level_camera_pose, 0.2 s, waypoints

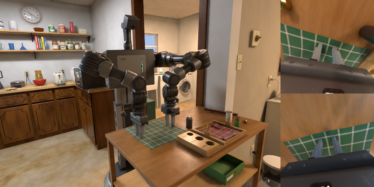R -20 399 783, 0 100 0, -53 0 85, 31. L 168 398 902, 0 100 1, 59 1 -81, 32. Base. Camera 1273, -1 21 98, 100 4 0
R495600446500600500447500585031 L542600476500600501559501419032 B500500500

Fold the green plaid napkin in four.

R495601446500600501447500585031
